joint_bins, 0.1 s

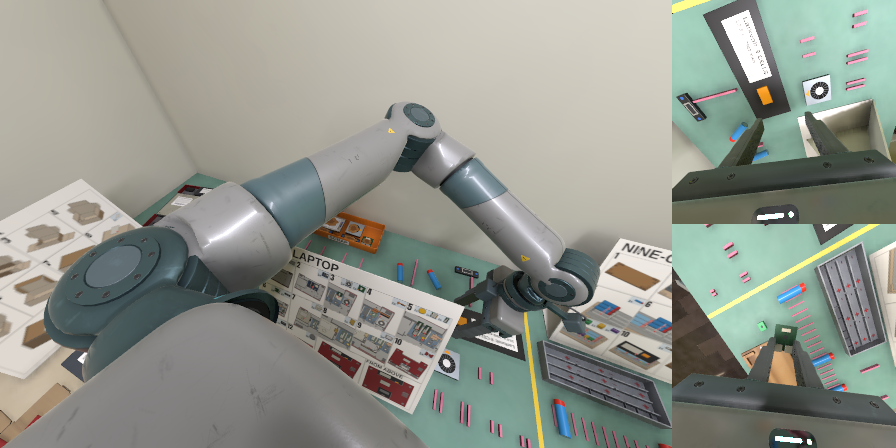R joints 99 78 -119 131 -103 74 -17, 403 -414 92, 0 0 -100, 95 -31 0, 32. L joints 91 0 -108 101 -87 83 21, 456 -58 88, -6 22 -97, -98 -19 2, 77. Torso joints 735. Base. Head 40 49. Camera 115 47 658, 50 43 -75, 64 -76 0

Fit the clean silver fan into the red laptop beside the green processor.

128 128 128 128 128 128 128 1 126 123 128 127 130 129 137 153 128 128 128 128 128 128
